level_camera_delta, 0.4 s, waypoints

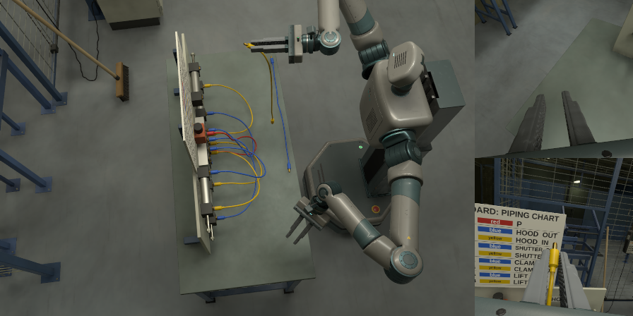R 13 1225 922, -100 9 3, 3 1 100, 14. L 153 1647 337, -46 74 -48, -73 -1 68, 26. Base. Camera 2715, -4 93 38, 100 4 0

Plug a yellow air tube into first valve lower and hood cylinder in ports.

R519508338500497500486 L500500500500500500500 B500500500
